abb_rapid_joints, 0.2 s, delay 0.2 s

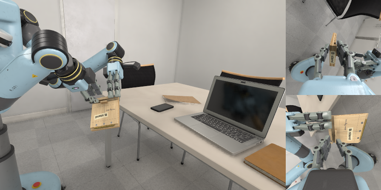R joints 34 -7 96 44 -109 15, 532 -30 179, 10 74 -67, 21 -67 -71, 18. L joints 39 -11 88 31 -101 -164, 591 17 169, 22 -66 -72, -10 -75 65, 22. Torso joints 366. Camera 757 -522 341, -11 96 -27, 99 13 5
T_ROB_R: MoveAbsJ [34.5,-7.1,96.5,44.1,-109.2,15.1], vmax, fine, tool0;
T_ROB_R: g_MoveTo 18.4;
T_ROB_L: MoveAbsJ [39.3,-11.1,87.7,31.2,-101.5,-163.6], vmax, fine, tool0;
T_ROB_L: g_MoveTo 22.2;
Set_torso [365.8];

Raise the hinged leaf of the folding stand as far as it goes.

T_ROB_R: MoveAbsJ [33.9,-7.4,93.3,43.7,-106.4,11.3], vmax, fine, tool0;
T_ROB_L: MoveAbsJ [39.3,-11.0,87.7,31.3,-101.5,-163.5], vmax, fine, tool0;
T_ROB_L: g_MoveTo 0.0;
